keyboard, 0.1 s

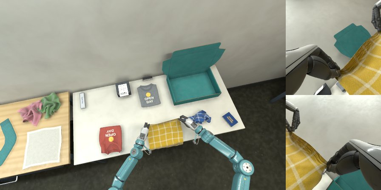R 220 1212 362, -55 64 54, -45 -77 45, 0, tips 14 40 125, 22 50 126, 3 46 125. L -25 1212 317, 22 65 73, -19 76 -62, 0, tips 15 -39 125, 21 -50 126, 4 -48 126. Base. Camera 1344, -5 90 42, 100 5 0

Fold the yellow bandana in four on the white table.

R> a1 f6 w8 L> a2 f6 w8
